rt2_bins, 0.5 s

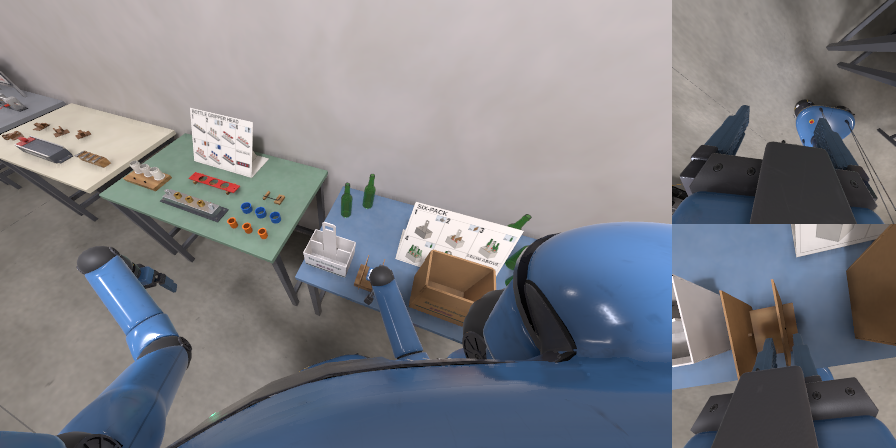R 403 -293 124, 33 -26 -91, -62 -79 0, 27. L 521 481 253, 0 0 -100, 0 -100 0, 94. Base. Head -16 54. Camera 102 -20 988, 57 -17 -80, -28 -96 0

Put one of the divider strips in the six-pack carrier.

0 128 128 101 128 128 128 255 128 128 128 128 128 128 0 128 128 128 128 128
